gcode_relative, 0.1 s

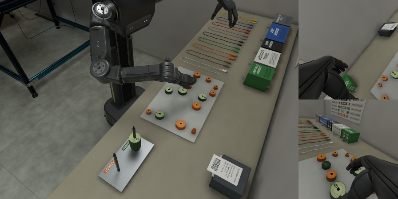R 535 -81 96, -32 34 -88, 74 67 0, 65, tips 13 0 105, 20 78 106, 6 77 105, -8 34 55, -18 33 50. L 566 108 371, 0 0 -100, -100 0 0, 81, tips 13 10 103, 18 -89 104, 3 -90 105, -11 -90 102, -24 -88 86. Base. Camera 951 -752 828, -47 47 -75, 71 70 0

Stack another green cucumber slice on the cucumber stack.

T1 G91 G1 X-0.2 Y1.0 Z-9.1 A0.0 B0.0 C0.0 S65.2
